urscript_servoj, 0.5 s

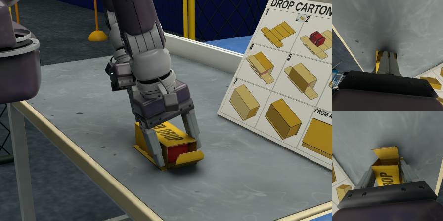R joints -14 0 93 69 -57 5 -17, 381 -124 29, 26 -1 -97, -96 5 -26, 68. L joints -12 33 47 88 75 25 -153, 386 25 42, -2 -41 -91, 100 -5 0, 5. Torso joints 776. Base. Camera -74 -965 416, 44 84 -31, 88 -47 -3
servoj([-0.2487, 0.0052, 1.6300, 1.2067, -0.9970, 0.0856, -0.2882]) # right
rq_move(70) # right
servoj([-0.2170, 0.5794, 0.8236, 1.5393, 1.3034, 0.4314, -2.6646]) # left
rq_move(242) # left
set_torso([0.776])
set_base([0.000, 0.000, 0.0000])

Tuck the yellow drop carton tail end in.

servoj([-0.2498, 0.0079, 1.6314, 1.2031, -0.9967, 0.0852, -0.2874]) # right
rq_move(86) # right
servoj([-0.2187, 0.5812, 0.8299, 1.5283, 1.3151, 0.4461, -2.6714]) # left
rq_move(235) # left
set_base([0.000, 0.000, -0.0003])
